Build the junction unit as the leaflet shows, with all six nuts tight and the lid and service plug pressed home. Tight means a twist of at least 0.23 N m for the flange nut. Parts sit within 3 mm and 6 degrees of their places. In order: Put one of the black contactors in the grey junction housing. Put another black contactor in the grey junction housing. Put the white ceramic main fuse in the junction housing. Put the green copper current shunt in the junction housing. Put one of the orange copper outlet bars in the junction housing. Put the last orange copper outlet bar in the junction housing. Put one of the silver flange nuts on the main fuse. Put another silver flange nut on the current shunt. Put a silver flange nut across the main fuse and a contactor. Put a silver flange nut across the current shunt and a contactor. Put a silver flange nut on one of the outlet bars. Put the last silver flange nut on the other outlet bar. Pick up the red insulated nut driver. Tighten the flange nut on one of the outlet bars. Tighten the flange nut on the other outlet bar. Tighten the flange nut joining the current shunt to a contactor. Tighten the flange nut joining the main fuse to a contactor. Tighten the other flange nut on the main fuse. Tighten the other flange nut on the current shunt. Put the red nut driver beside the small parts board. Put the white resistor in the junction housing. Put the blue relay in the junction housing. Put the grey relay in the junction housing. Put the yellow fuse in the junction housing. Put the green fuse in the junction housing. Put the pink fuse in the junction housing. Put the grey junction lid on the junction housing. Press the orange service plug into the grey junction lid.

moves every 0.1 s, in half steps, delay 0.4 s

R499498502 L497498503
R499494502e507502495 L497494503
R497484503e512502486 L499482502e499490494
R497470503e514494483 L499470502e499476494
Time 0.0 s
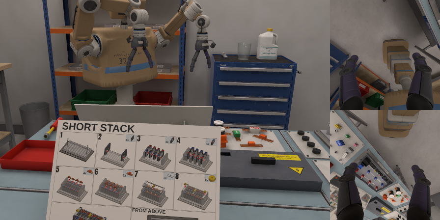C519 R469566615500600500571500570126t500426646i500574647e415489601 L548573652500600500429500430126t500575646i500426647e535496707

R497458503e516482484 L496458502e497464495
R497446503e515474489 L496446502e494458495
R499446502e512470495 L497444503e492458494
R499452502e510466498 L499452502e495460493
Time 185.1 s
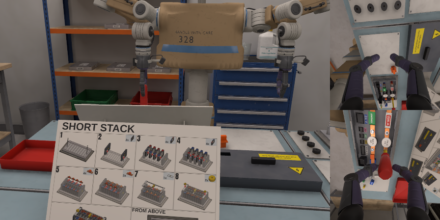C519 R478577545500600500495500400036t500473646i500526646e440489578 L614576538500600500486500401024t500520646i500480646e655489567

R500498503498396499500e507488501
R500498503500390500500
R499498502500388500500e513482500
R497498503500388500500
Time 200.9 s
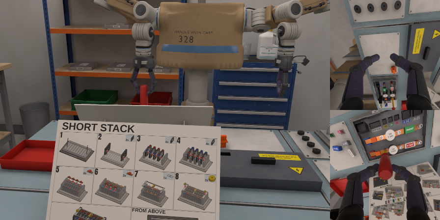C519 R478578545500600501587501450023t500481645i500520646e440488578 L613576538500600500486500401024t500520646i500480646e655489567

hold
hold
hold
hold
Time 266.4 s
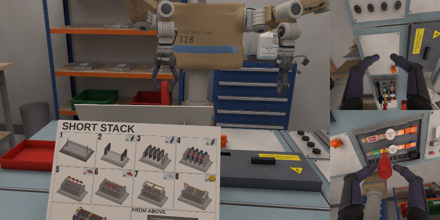C519 R499577559499600500401499513037t500473646i500527646e460472579 L614576538500600500486500401024t500520646i500480646e655489567

R499498504501386498500
R497496503500394500500
R497496503500434500500
R497498503500476500500
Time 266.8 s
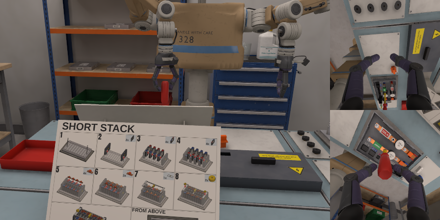C519 R499577559500600500424500435037t500473646i500527646e461471580 L614576538500600500486500401024t500520646i500480646e655489567

hold
hold
Rt500504500i500496500
R500498503500502500500
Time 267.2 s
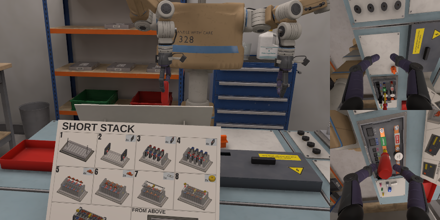C519 R499577560500600500475500403037t500473646i500527646e462469581 L614576538500600500486500401024t500520646i500480646e655489567

R500498503500512500500t500504500i500496500
R499498504498528499500t500504500i500496500
R497498503498562499500t500507498i500489497e495506496
R497498503500594500500t500502500i500497500
R497498503500610500500t500510496i500484494
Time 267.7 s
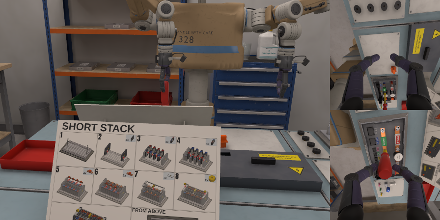C519 R499577559500600500474500404031t500476646i500524646e462470580 L614576538500600500486500401024t500520646i500480646e655489567

R497498503500614500500t500520492i500471487
R499498502500612500500t500524489i500466482e492514494
R500498503500612500500t500521491i500469485
R499498504500614500500i500471487
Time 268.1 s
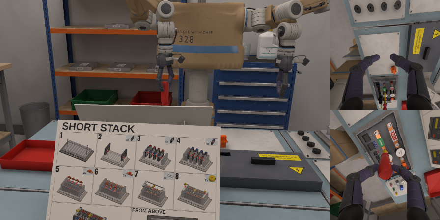C519 R499577560500600500428500430027t500478646i500521646e460471579 L614576538500600500486500401024t500520646i500480646e655489567

R497498503499616502500t500519493i500472488
R499498502499612502500t500518493i500473488e497510495
R500498503500614500500i500474489
R499498504500612500500t500517494i500475490
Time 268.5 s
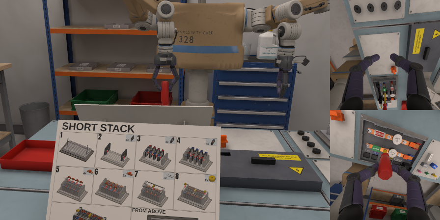C519 R499577560500600500400500508024t500480645i500520646e458475578 L614576538500600500486500401024t500520646i500480646e655489567

R497498503500614500500
R497498503500614500500t500516494i500476490e494512495
R497498503500614500500
R499498504500612500500t500514495i500478491
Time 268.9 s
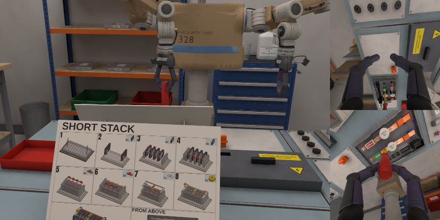C519 R499577559500600500440500580024t500480645i500520646e456478577 L614576538500600500486500401024t500520646i500480646e655489567

R499498504500612500500i500479492
R497498503500614500500e497514495
R499498502500616500500t500513495
R500498503500612500500i500480492
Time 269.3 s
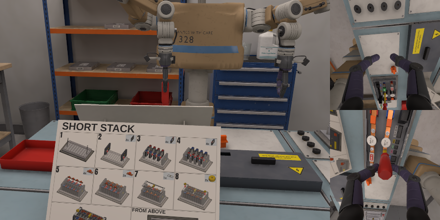C519 R499577559500600500520500598024t500480645i500520646e454481576 L614576538500600500486500401024t500520646i500480646e655489567

R499498504500612500500
R497498503500612500500e498514496
R497498503500616500500
R499498504500612500500
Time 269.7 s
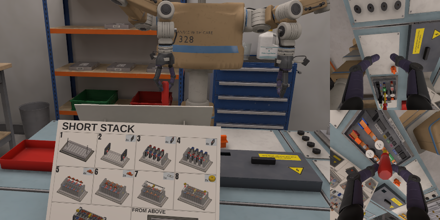C519 R499577559500600500587500549024t500480645i500520646e453484575 L614576538500600500486500401024t500520646i500480646e655489567

R497498503500614500500e500500500
R499498502500614500500e503490503
R500498503500604500500
R497498503500566500500
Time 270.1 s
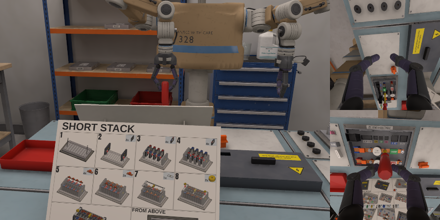C519 R499577559500600500595500468024t500480645i500520646e452487574 L614576538500600500486500401024t500520646i500480646e655489567

hold
R497498503498504499500
hold
R499498504500500500500
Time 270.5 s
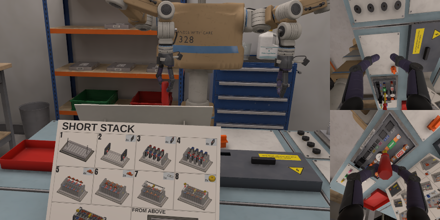C519 R499577559500600500545500411024t500480645i500520646e452486574 L614576538500600500486500401024t500520646i500480646e655489567

Rt500510497i500485495
Rt500503499i500495499
Rt500499500i500501500
Rt500497500i500503500
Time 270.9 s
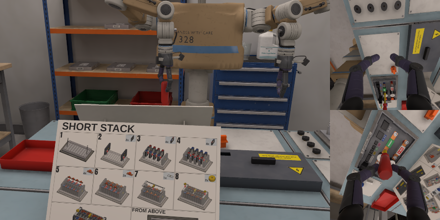C519 R499577559500600500541500409024t500480645i500520646e452487574 L614576538500600500486500401024t500520646i500480646e655489567

Rt500496500i500504500
hold
Ri500503500
Rt500498500
R499498502500498500500i500502500
R499498502500484500500
